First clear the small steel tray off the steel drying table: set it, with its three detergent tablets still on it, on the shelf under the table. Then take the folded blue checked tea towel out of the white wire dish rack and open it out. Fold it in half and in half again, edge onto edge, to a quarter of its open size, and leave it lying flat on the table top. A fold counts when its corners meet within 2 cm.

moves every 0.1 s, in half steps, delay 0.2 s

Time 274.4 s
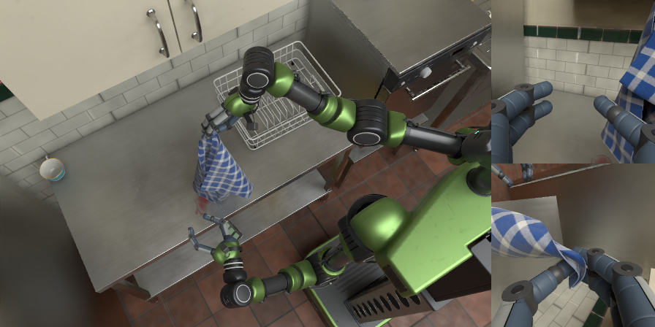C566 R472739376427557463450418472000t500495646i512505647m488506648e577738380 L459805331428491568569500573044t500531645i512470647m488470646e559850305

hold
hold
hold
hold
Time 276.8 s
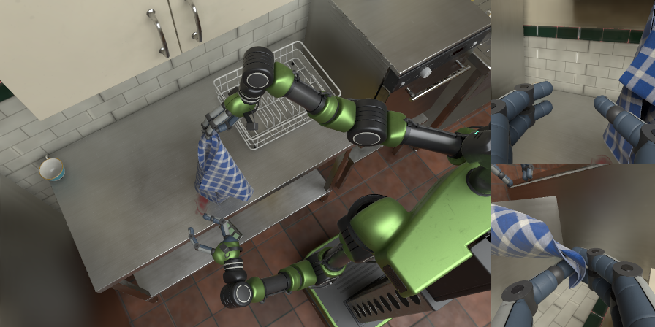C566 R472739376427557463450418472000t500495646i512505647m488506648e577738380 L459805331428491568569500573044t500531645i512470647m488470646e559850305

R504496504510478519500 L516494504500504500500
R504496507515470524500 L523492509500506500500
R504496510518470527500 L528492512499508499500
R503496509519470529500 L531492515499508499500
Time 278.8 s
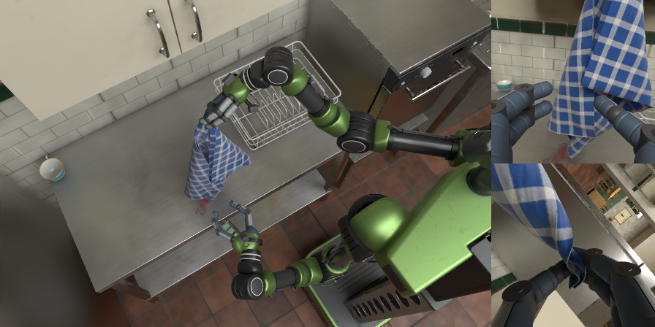C566 R470735383429528435543445428000t500495646i512504646m488506648e578768390 L479800341443496582582500557044t500531645i512470647m488470646e564851307

hold
R504498499
hold
hold
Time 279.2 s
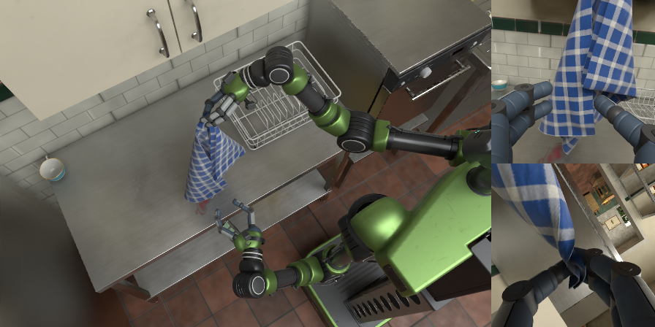C566 R470734383431526432553455428000t500495646i512504646m488506648e579771391 L481800342445496583583500555044t500531645i512470647m488470646e564851308

hold
hold
hold
hold
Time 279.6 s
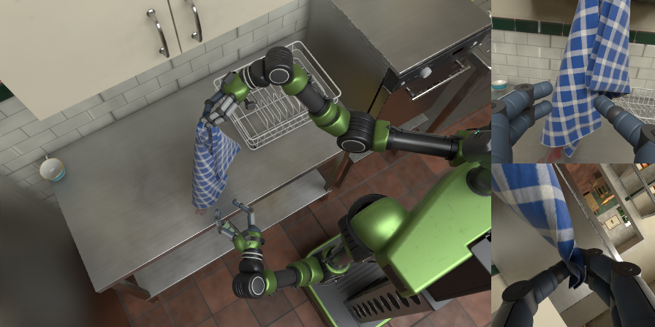C566 R470734383431526432553455428000t500495646i512504646m488506648e579771392 L481800341445496583583500555044t500531645i512470647m488470646e564851307

hold
hold
hold
hold
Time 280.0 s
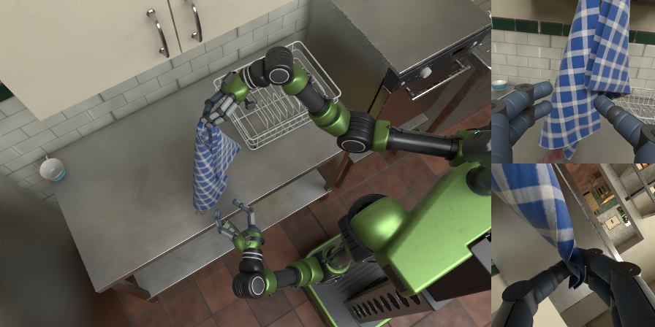C566 R470734383431526432553455428000t500495646i512504646m488506648e579771392 L481800341445496583583500555044t500531645i512470647m488470646e564851307

hold
hold
hold
hold
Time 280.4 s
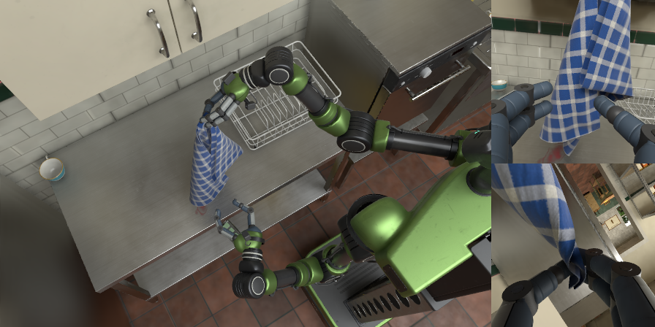C566 R470734383431526432553455428000t500495646i512504646m488506648e579771392 L481800341445496583583500555044t500531645i512470647m488470646e564851307

hold
hold
hold
hold
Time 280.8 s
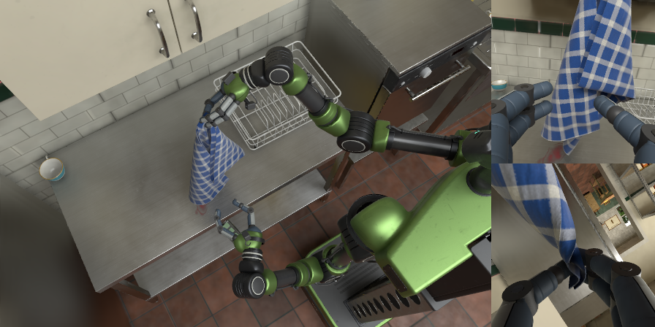C566 R470734383431526432553455428000t500495646i512504646m488506648e579771392 L481800341445496583583500555044t500531645i512470647m488470646e564851307

hold
hold
hold
hold
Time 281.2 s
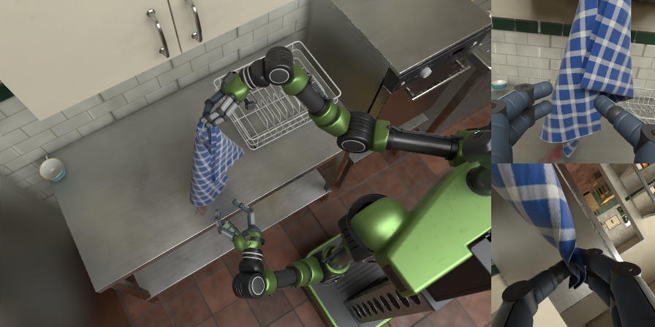C566 R470734383431526433553455428000t500495646i512504646m488506648e579771392 L481800341445496583583500555044t500531645i512470647m488470646e564851307

hold
hold
hold
hold
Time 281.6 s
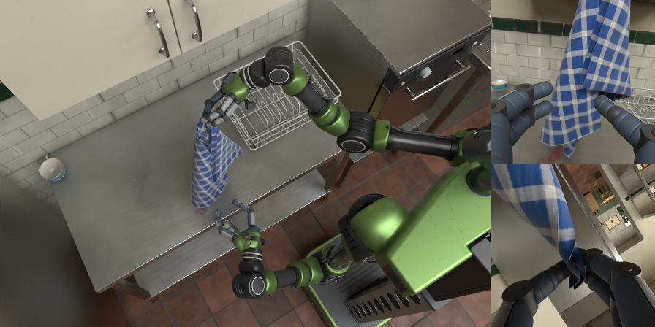C566 R470734383431526432553455428000t500495646i512504646m488506648e579771392 L481800341445496583583500555044t500531645i512470647m488470646e564851307

hold
hold
hold
hold
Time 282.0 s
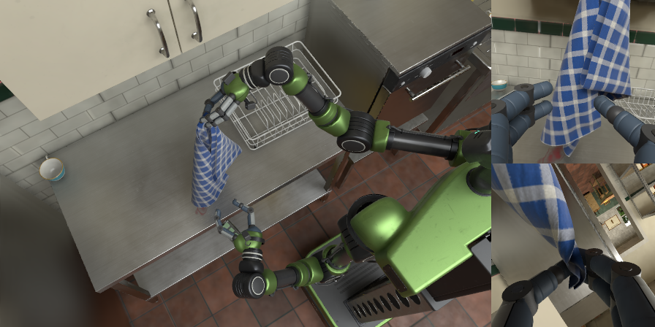C566 R470734383431526432553455428000t500495646i512504646m488506648e579771392 L481800341445496583583500555044t500531645i512470647m488470646e564851307

hold
hold
hold
hold
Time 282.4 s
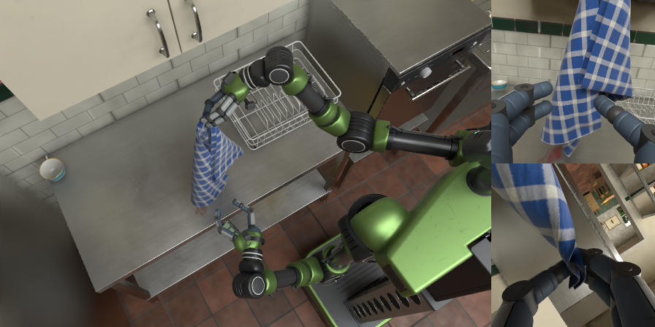C566 R470734383431526432553455428000t500495646i512504646m488506648e579771392 L481800341445496583583500555044t500531645i512470647m488470646e564851307

hold
hold
R506498500504494504500 L504498504
R506496503508490511500 L504496510500504500500
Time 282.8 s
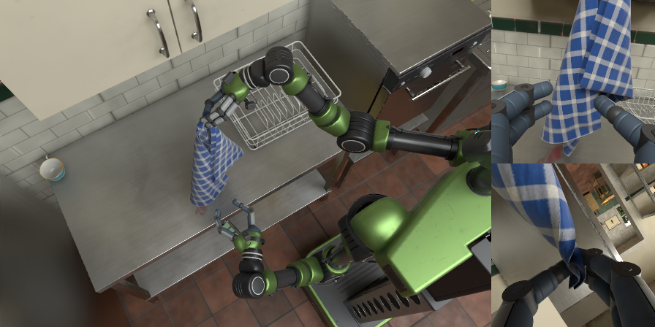C566 R470734383431526432553455428000t500495646i512504646m488506648e579771392 L481800341445496583583500555044t500531645i512470647m488470646e564851307

R506494506511486514500 L505494517499508501500
R507494507513484516500i500485492 L505494520499510501500
R507494507513484516500 L505494523499510499500
R507494507514484517500 L505494523499510499500
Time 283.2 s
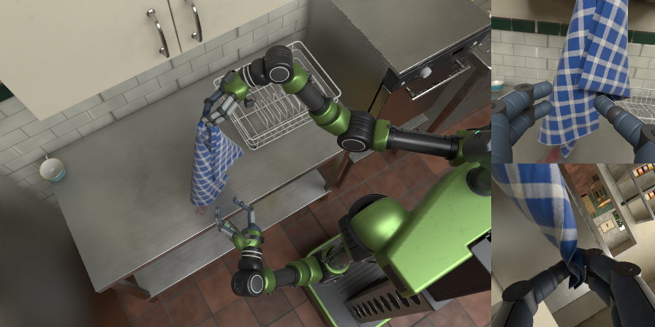C566 R470734384433525430559461430000t500495646i512504646m488506648e579772393 L481799343447497585585500553044t500531645i512470647m488470646e563851307

R507492507514482517500 L507494524499512499500
R507492507515482519500 L507494524500512500500
R508492509514482517500 L505494526500512500500
R508494509513484516500 L505494526500510500500
